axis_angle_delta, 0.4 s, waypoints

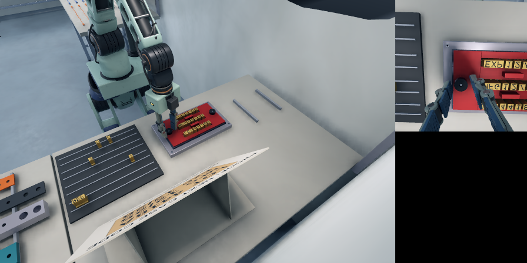R 444 45 51, 1 0 -100, -29 96 0, 39. Base. Camera 920 -140 618, -54 36 -76, 54 84 1

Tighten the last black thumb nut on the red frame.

position: -0.1 0.0 0.0; rotation: -0.01 0.00 1.00 51.6
